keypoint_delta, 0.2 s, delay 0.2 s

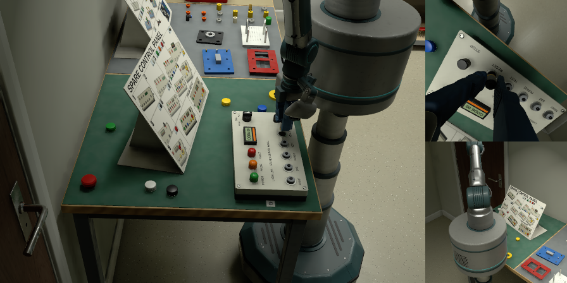R 246 826 1074, 0 100 0, 34 0 -94, 19. Base. Camera 911, 3 64 77, 100 -4 0

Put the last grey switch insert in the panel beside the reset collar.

R499504500507499482494499518 B500500500
